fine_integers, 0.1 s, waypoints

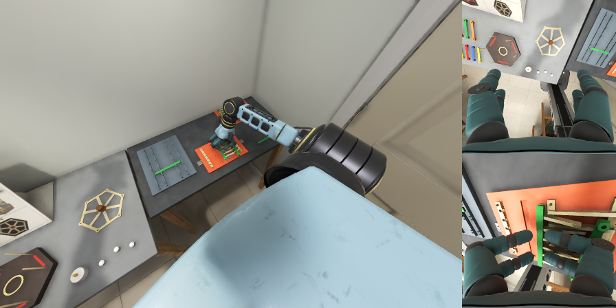R 433 -327 831, 4 38 -92, -31 -87 -38, 14, tips 19 -16 109, 19 15 109, -19 15 109, -19 -15 109. L 533 249 1180, 0 0 -100, 0 -100 0, 112, tips 19 66 131, 19 -66 131, -19 -66 131, -19 66 131. Base. Head -47 57. Camera 102 -52 1432, 38 -40 -84, -73 -69 0
43350,-32660,83050,-27123,4378,275,1415,1862,-1552,10938,1857,1483,10894,-1857,1478,10893,-1857,-1531,10894,53329,24901,117997,31415,7,-31,11170,1857,6611,13104,1857,-6611,13102,-1857,-6611,13103,-1857,6615,13101,0,0,0,-8143,9866

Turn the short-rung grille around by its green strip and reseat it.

43262,-32646,82859,-27159,4364,269,1464,1862,-1501,10846,1857,1531,10923,-1857,1527,10922,-1857,-1552,10908,53336,24994,117982,31410,9,-6,11170,1857,6611,13104,1857,-6611,13102,-1857,-6611,13103,-1857,6615,13101,5,-1,-2,-7970,9865
